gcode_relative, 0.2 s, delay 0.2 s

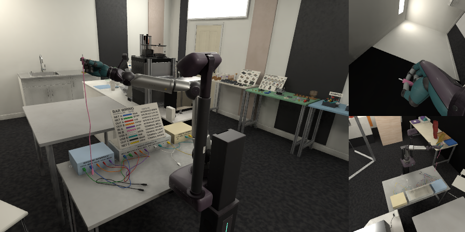R 462 476 776, -10 92 38, 99 11 0, 1, tips 18 35 106, 19 55 108, 7 45 62, -10 43 55, -22 42 51. Base. Camera -656 796 901, 73 -59 -34, -62 -78 4

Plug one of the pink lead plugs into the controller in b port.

G91 G1 X0.0 Y0.0 Z0.0 A0.0 B0.0 C0.0 S0.0
